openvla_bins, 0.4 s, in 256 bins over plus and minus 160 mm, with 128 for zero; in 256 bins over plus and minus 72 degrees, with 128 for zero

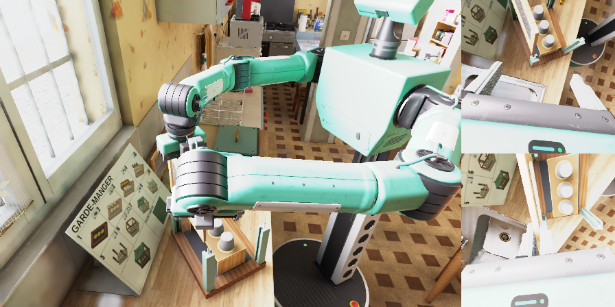R -122 54 746, -4 82 56, 86 -26 45, 7. L -48 125 586, -4 42 91, 100 1 4, 110. Base. Camera 837, 4 -83 -56

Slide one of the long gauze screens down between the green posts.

131 140 135 128 128 128 1 128 128 128 128 128 128 254 128 128 128
